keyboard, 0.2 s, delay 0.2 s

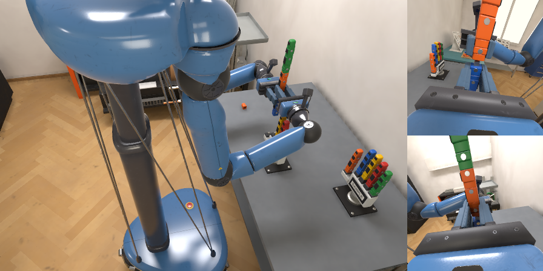R 293 648 870, -22 -3 98, 98 0 22, 22. L 293 699 868, 21 -2 -98, -98 0 -21, 23. Base. Camera 1770, 1 72 70, 100 -1 0

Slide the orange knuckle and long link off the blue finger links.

R> x22 L> d1 f3 s4 x23
